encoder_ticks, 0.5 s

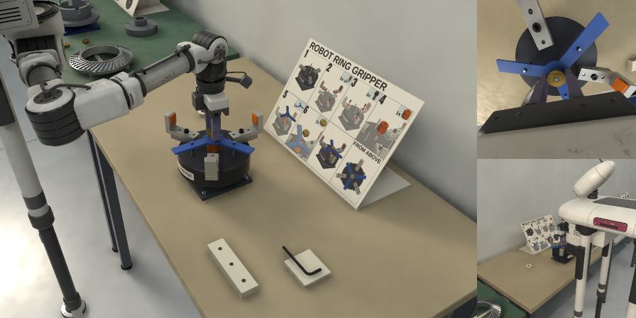R joints 103 93 -83 117 95 -95 -156, 552 -302 145, 0 -1 -100, -15 -99 1, 33. Torso joints 681. Base. Camera 102 -1162 796, 41 68 -61, 86 -52 1
3216,3102,1107,3380,3132,966,269,33,681,0,0,2048

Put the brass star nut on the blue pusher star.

3218,3124,1091,3382,3144,989,1064,0,681,0,0,2048
